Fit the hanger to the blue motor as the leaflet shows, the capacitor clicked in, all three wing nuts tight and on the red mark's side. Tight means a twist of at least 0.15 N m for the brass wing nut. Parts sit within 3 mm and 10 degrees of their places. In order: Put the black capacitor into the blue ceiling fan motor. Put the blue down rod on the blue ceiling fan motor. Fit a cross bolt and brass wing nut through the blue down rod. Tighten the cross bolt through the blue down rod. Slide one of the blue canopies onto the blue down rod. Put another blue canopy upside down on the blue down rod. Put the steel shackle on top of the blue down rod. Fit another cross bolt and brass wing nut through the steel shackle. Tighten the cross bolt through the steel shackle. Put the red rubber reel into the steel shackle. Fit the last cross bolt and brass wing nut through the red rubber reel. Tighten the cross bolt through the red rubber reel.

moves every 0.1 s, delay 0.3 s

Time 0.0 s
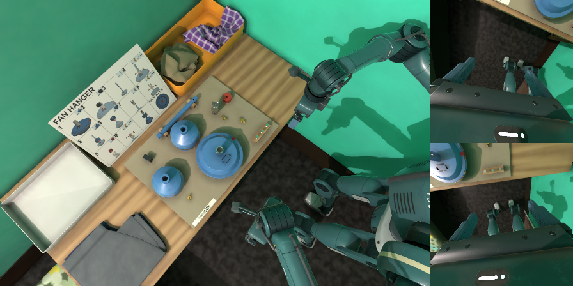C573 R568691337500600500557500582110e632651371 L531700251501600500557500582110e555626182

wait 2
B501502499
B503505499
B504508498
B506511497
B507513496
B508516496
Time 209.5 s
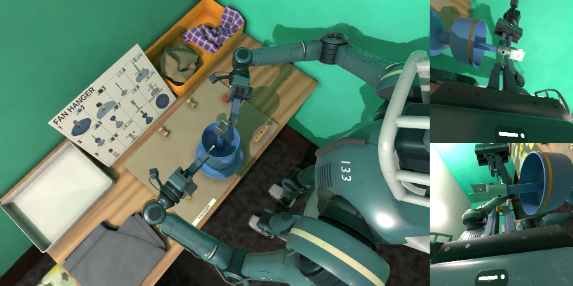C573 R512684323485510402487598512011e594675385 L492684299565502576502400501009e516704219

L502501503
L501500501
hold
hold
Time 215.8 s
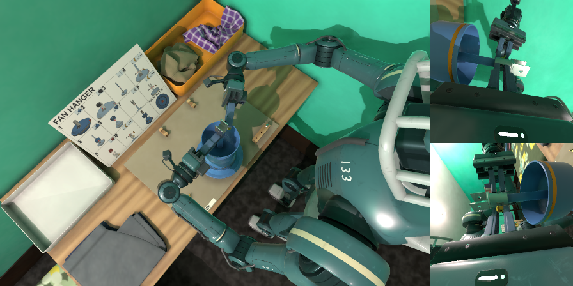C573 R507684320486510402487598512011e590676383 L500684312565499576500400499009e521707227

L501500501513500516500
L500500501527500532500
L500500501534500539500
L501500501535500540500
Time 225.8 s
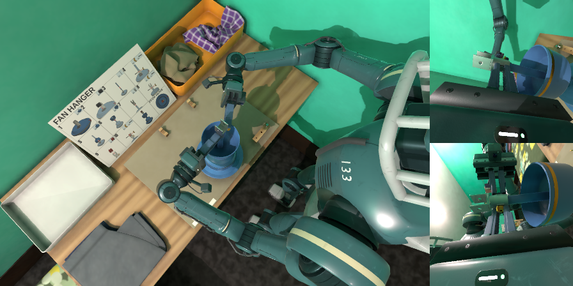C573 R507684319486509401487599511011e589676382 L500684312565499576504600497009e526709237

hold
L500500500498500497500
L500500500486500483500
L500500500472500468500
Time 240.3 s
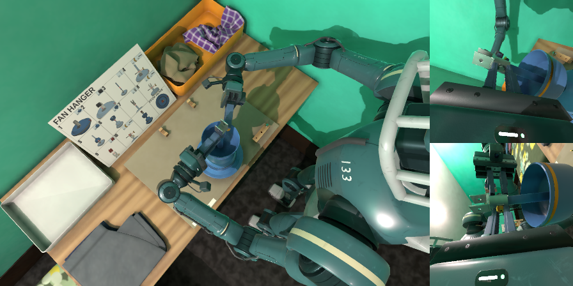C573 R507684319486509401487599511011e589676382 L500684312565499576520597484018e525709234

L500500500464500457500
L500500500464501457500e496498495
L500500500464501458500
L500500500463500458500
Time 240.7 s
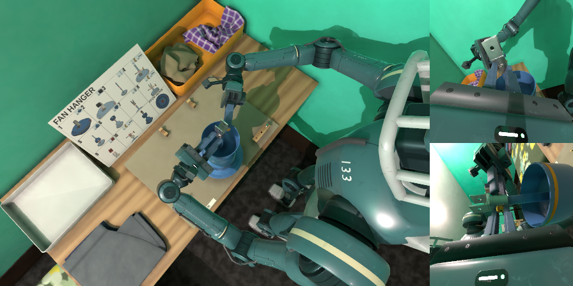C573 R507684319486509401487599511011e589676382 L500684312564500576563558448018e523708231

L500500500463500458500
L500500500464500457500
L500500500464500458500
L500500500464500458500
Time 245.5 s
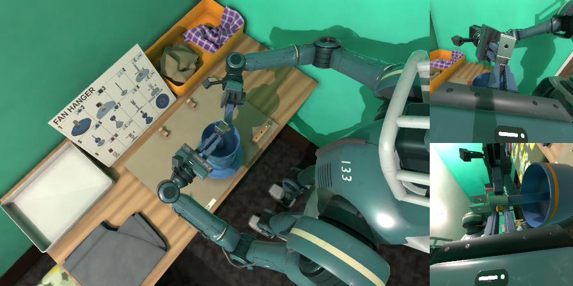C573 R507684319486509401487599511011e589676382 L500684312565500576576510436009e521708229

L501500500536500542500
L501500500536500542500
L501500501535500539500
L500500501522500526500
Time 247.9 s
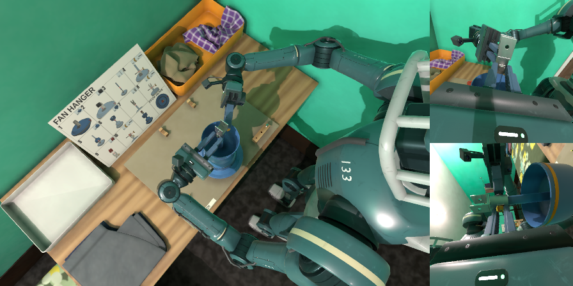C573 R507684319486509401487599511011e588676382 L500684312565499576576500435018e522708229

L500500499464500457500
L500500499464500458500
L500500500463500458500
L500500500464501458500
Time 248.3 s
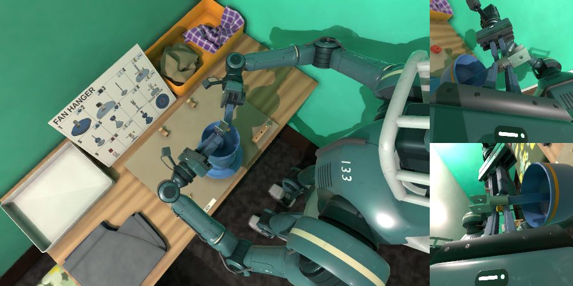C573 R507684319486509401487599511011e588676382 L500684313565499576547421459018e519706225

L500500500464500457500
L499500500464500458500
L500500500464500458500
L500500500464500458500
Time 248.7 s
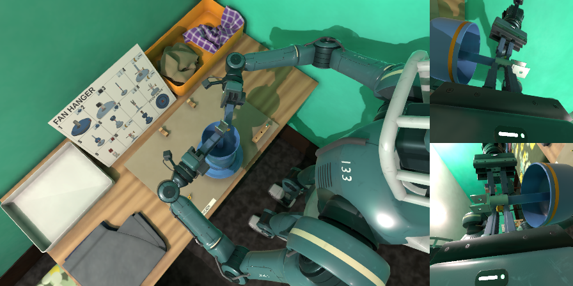C573 R507684319486509401487599511011e588676382 L500684312565500576489401509018e515704220

L500500500464500457500
L500500500464500457500
L500500500464500458500
L500500500464500458500
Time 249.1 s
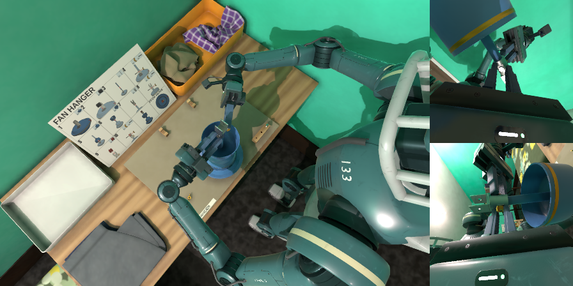C573 R507684319486509401487599511011e588676382 L500684312565500576438442553018e512701215

L499500499464500458500
L499500499466500460500
L500500500478500475500
L500500500492500490500
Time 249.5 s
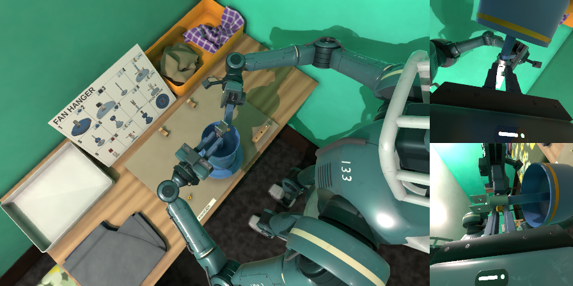C573 R507684319486509401487599511011e588676382 L500684313565499576424508565018e508697211

L500500500
L500500500500500500482
hold
hold
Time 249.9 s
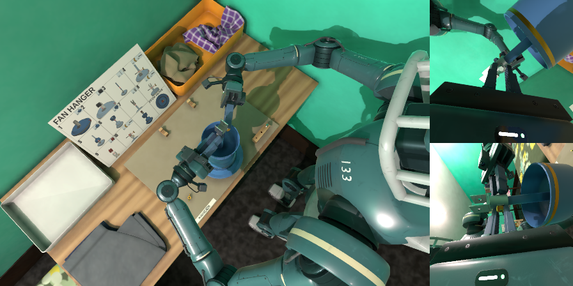C573 R507684319486509401487599511011e588676382 L500684312565499576437555554018e505694208

hold
L500500500503500503500
L500500500515500517500
L500500500528500533500
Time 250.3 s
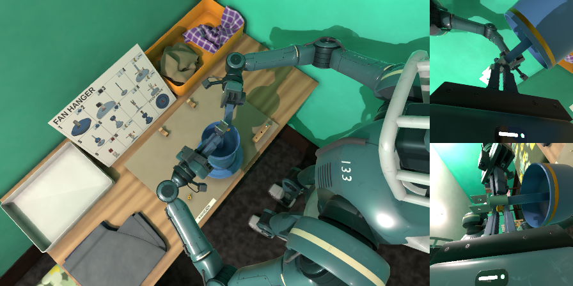C573 R507684319486509401487599511011e589676382 L500684312565499576437555554009e505694208

L500500500534500540500
L500500500536500542500
L500501500536500542500
L500500500536500542500
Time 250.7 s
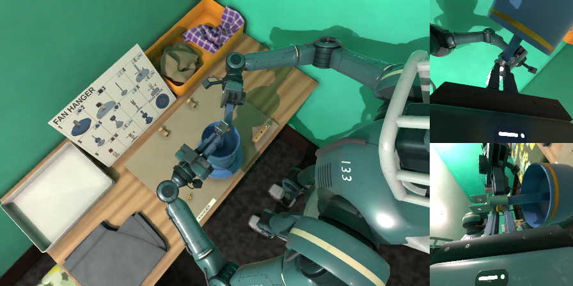C573 R507684319486509401487599511011e589676382 L500684312565500576425517564009e506696210

L500500500537500542500
L500500500536500542500
L500500500536500542500
L500500501537500543500
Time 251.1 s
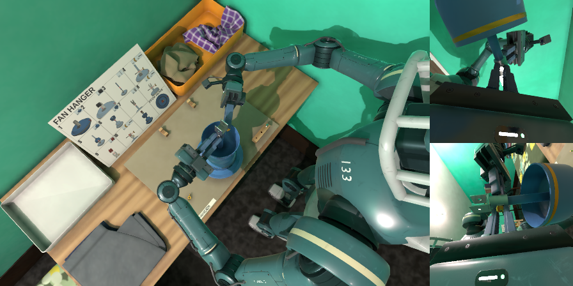C573 R507684319486509401487599511011e589676382 L500684312565500576438441552009e511700215

L500500501537500542500
L500500500537500542500
R500500499 L500500500536500542500
L500500500536500543500
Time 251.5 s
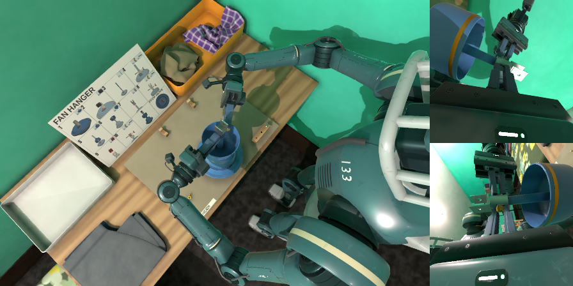C573 R507684319486509401487599511011e589676382 L500684312565500576489401508009e515704219

L500500500536500542500
L500500500536500542500
L501500500536500542500
L500500501537500543500
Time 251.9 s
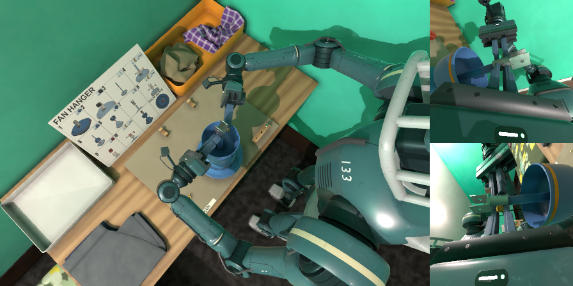C573 R506684319486509401487599511011e589676382 L500684312565500576547422459009e518706224

L500500501537500542500
L500500501537500542500
L501499500537500542500
L501499500537500543500
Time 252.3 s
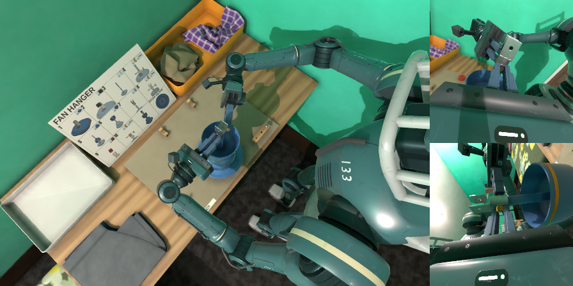C573 R507684319486509401487599511011e589676382 L500684312565500576576490436009e521707228

L500500500537500543500
L500500500536500542500
L500500500536500542500
L501500500534500539500
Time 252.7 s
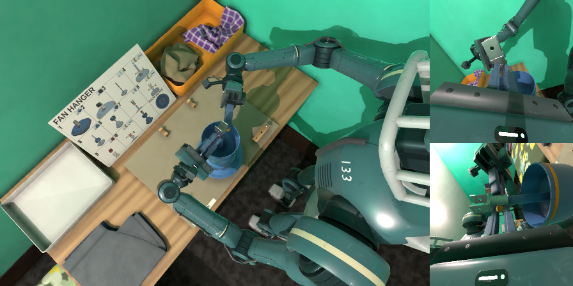C573 R507684319486509401487599511011e588676382 L500684312565500576563557447009e523708232

L500500500522500525500
L500500500509500510500
hold
hold
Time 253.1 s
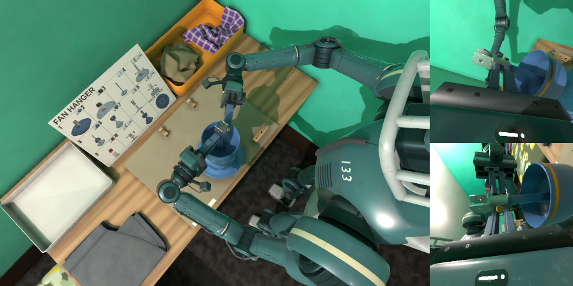C573 R507684319486509401487599511011e588676382 L500684312565500576508599493009e525709235

L500500501500500499514
L500500501500500499509
hold
hold
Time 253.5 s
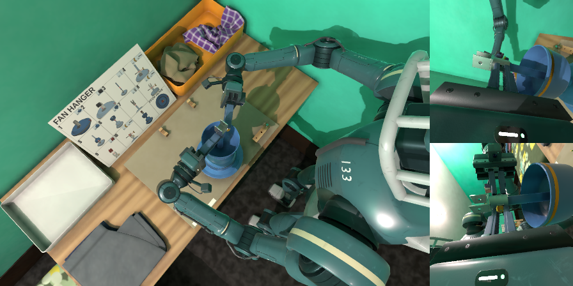C573 R507684319486509401487599511011e588676382 L500684312565500576504600497009e525709235

L501500500498500498500
L501500500486500484500
L500500500473500469500
L500500500467500462500
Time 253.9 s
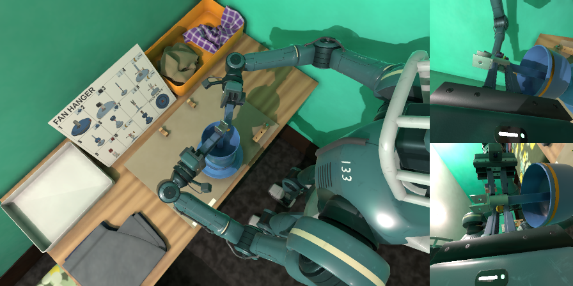C573 R507684319486509401487599511011e588676382 L500684312565499576505600497018e525709235

L500500500466500460500
L500501500466501460500e497499496
L500501500465501459500
L500500500465500460500
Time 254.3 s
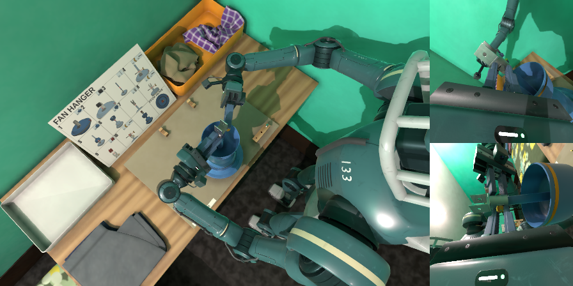C573 R507684319486509401487599511011e588676382 L500684312564500577545581463018e524709233

L500500500466500460500
L500500500466500460500
L500500500466500460500
L500500500466500460500
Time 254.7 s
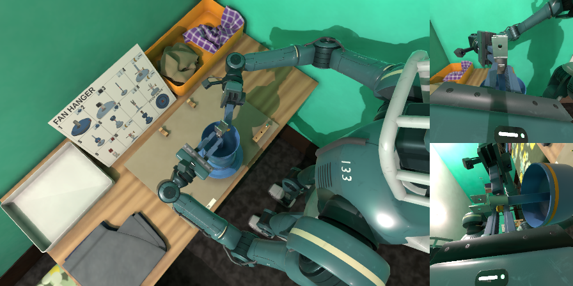C573 R507684319486509401487599511011e588676382 L500684312565500576574526438018e522708230

L500500500466500460500
L500500500466501460500
L500500500466501460500
L500500500466500460500
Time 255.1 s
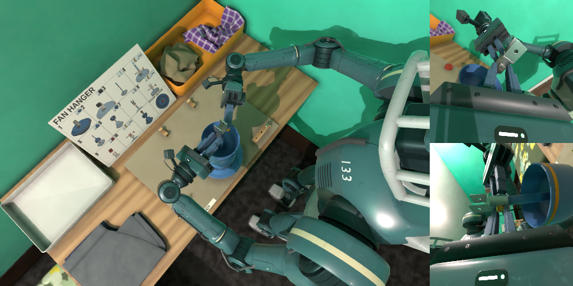C573 R507684319486509401487599511011e588676382 L500684312564499577567453443020e520707227

L500500500465500460500
L500500500466500460500
L500500500466500460500
L500500500466500460500
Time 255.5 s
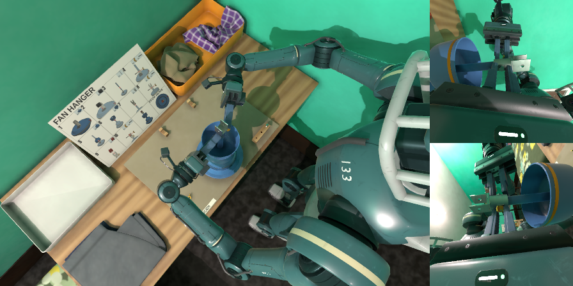C573 R507684319486509401487599511011e588676382 L500684312565500576517403485018e517705222

L500500500466500460500
L500501500465500460500
L500500500468500463500
L500500500480500476500
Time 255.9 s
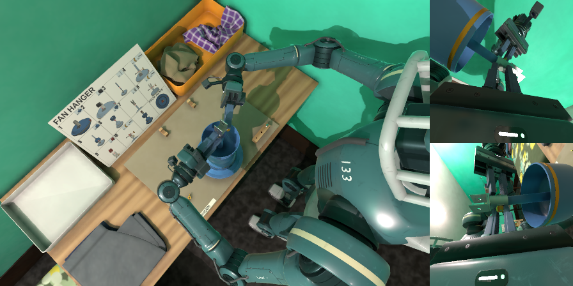C573 R507684319486509401487599511011e588676382 L500684312565500576461414533018e514703218

L500500500492500490500
hold
L500500500500500500482
hold
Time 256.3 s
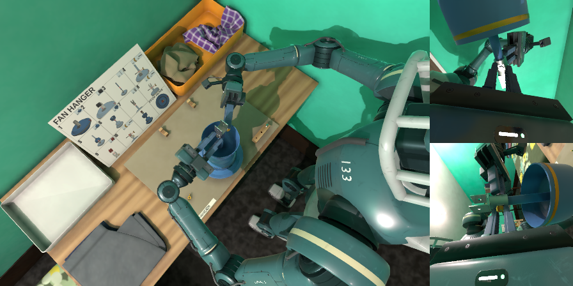C573 R507684319486509401487599511011e588676382 L500684312565500576432455558018e511700214

hold
hold
hold
hold
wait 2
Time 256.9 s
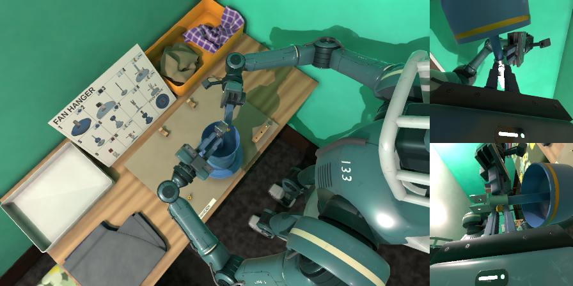C573 R507684319486509401487599511011e588676382 L500684312565500576432456558014e511700214

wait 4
L500500500514500516500
L500500500528500533500
L500500500534500540500
L500500500534500540500
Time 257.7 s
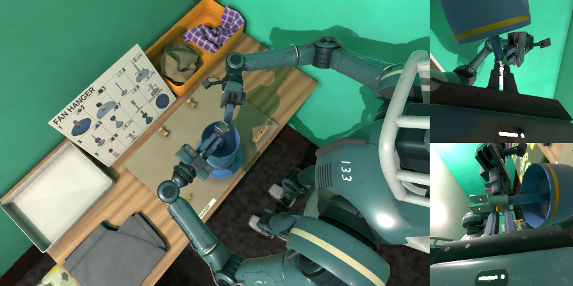C573 R507684319486509401487599511011e588676382 L500684312565500576433453557009e511700214

L500500500535500539500
L500500500535500540500
L500500500534500540500
L500500500534500540500
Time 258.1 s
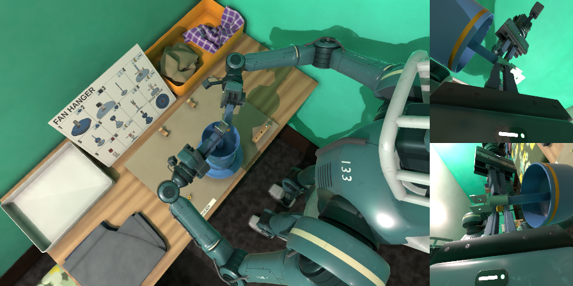C573 R507684319486509401487599511011e588676382 L500684312565500576475406521009e514703218

L500500500534500540500
L500500500535500540500
L500500500535500541500
L500500500534500540500
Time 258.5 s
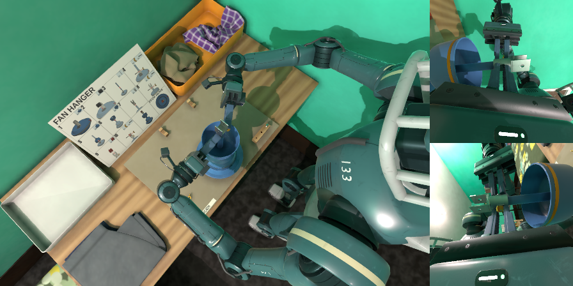C573 R506684319486509401487599511011e588676382 L500684312565500576531409473009e517705223

L500501500535500541500
L500501500535500541500
L500500501535500541500
L500500501533500538500
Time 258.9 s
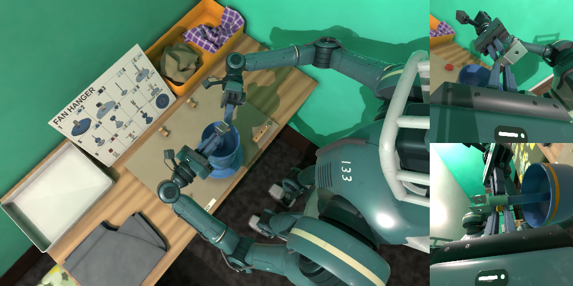C573 R507684319486509401487599511011e588676382 L500684312565499576571463440009e520707227

L500500501521500525500
L500500500
hold
hold
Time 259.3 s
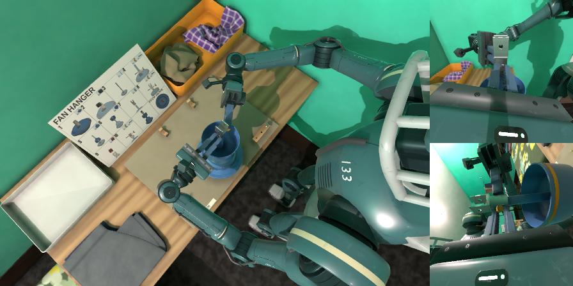C573 R507684319486509401487599511011e588676382 L500684312565499576572532439009e522708230

L500500500515500517500
L500500500529500534500
L500500501535500541500
L500500501534500539500
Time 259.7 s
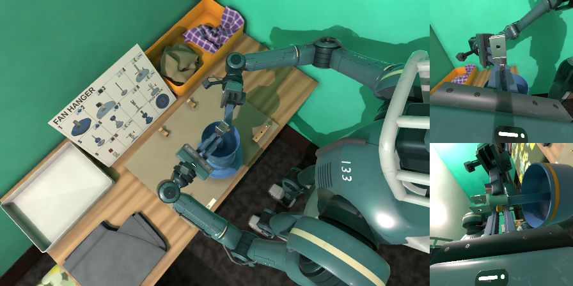C573 R507684319486509401487599511011e588676382 L500684312565500576571537440009e523708231

L500500500522500525500
L500500500509500510500
hold
hold
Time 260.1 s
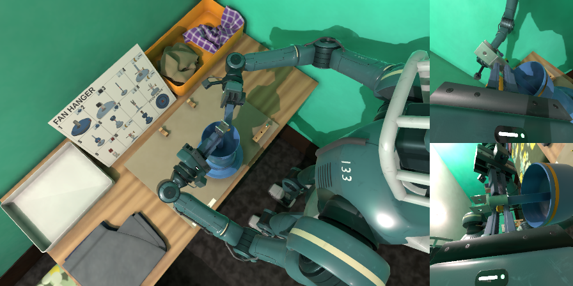C573 R507684319486509401487599511011e588676382 L500684312565499576534590472010e524709233

L500500500499500500514
L500500500499500500509
hold
hold
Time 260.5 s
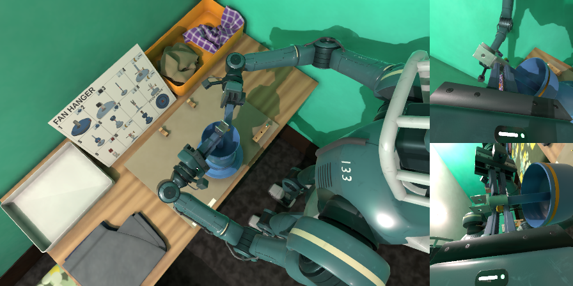C573 R507684319486509401487599511011e588676382 L500684312565499576530592475010e524709234

L500500500498500497500
L500500500487500484500
L500500500474500469500
L500500500467500462500e498499496
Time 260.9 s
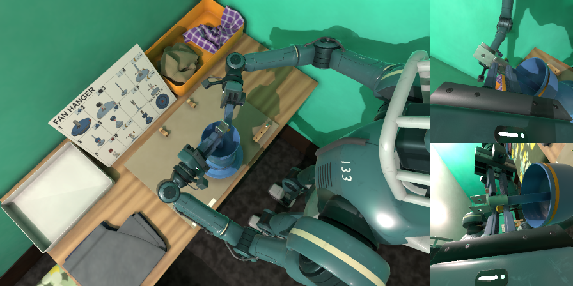C573 R507684319486509401487599511011e588676382 L500684312565500576530592475018e524709234

L500500500466500460500
L500500500465500460500
L500501500465500460500
L500500500466500460500
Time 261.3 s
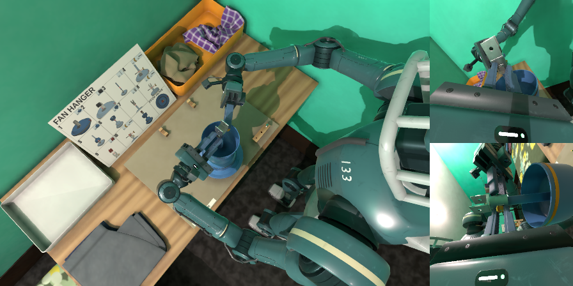C573 R507684319486509401487599511011e588676382 L500684312565499576563556447018e523708232

L500500500466500460500
L500500500466500460500
L500500500466501460500
L500500500466500460500
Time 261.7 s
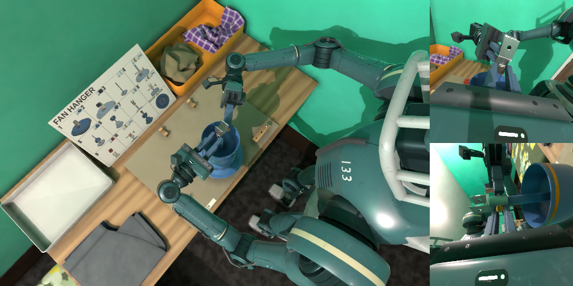C573 R507684319486509401487599511011e588676382 L500684312565500576576492436018e522708229

L500500500466500460500
L500500500466500460500
L500500500466500459500
L500500500466500459500
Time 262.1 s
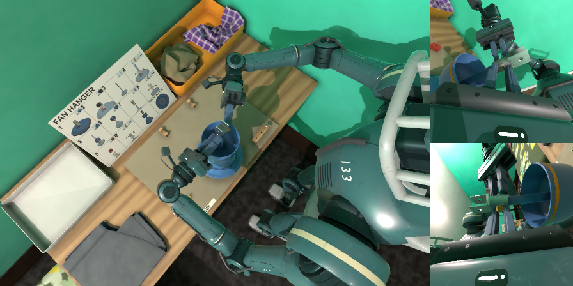C573 R507684319486509401487599511011e588676382 L500684312565500576546420461018e519706225

L500500500466500460500
L500500500466501461500
L500500500466500460500
L500501500466500459500
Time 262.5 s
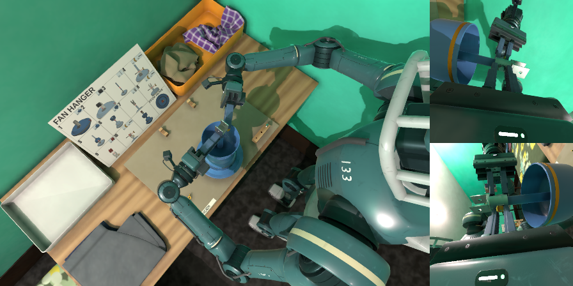C573 R507684319486509401487599511011e588676382 L500684312565499576490401507018e516705221

L500501500466500460500
L499500500466500460500
L500500500468500463500
L500500500480500476500
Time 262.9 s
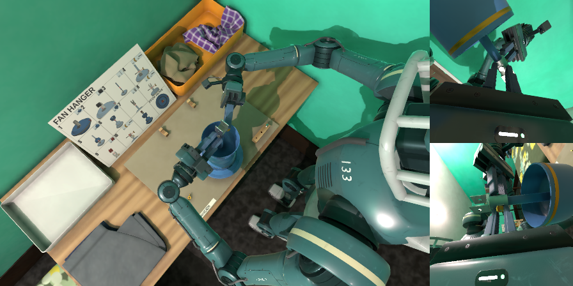C573 R507684319486509401487599511011e588676382 L500684312565499576441436549018e513702216

L500500500492500491500
hold
L500500500500500500482
hold
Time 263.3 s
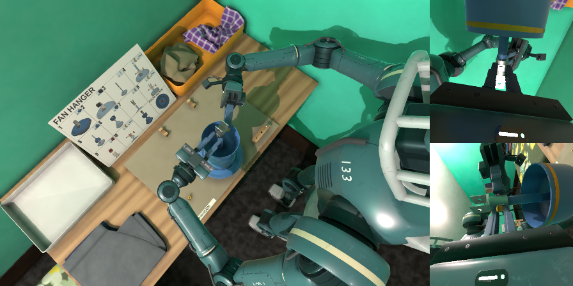C573 R507684319486509401487599511011e588676382 L500684312565499576424488564018e510699213

hold
hold
hold
hold
